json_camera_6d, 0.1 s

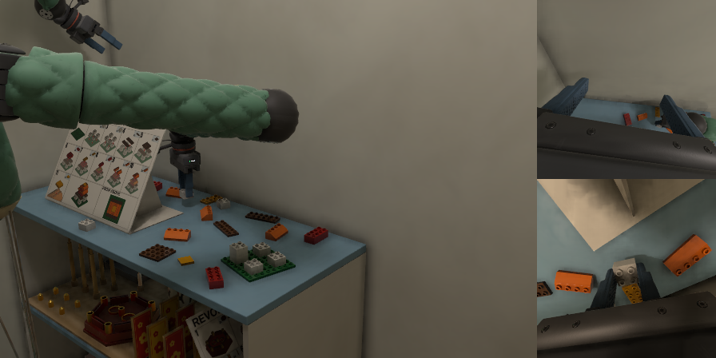R -241 35 1747, 1 95 33, -51 -27 81, 31. L -497 -410 1851, 65 46 60, 65 6 -76, 110. Base. Camera 643, -1 -95 -32
{"right": {"position": [-0.241, 0.035, 1.747], "rotation": [-0.858, 0.179, -0.482, -0.514, -0.274, 0.813], "gripper": 0.031}, "left": {"position": [-0.497, -0.410, 1.851], "rotation": [0.386, -0.885, 0.260, 0.651, 0.061, -0.757], "gripper": 0.110}, "base": [0.000, 0.000, 0.000]}

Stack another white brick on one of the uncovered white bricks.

{"right": {"position": [-0.216, 0.029, 1.703], "rotation": [-0.856, 0.174, -0.488, -0.518, -0.272, 0.811], "gripper": 0.000}, "left": {"position": [-0.497, -0.411, 1.850], "rotation": [0.386, -0.885, 0.260, 0.651, 0.062, -0.757], "gripper": 0.110}, "base": [0.000, 0.000, 0.001]}
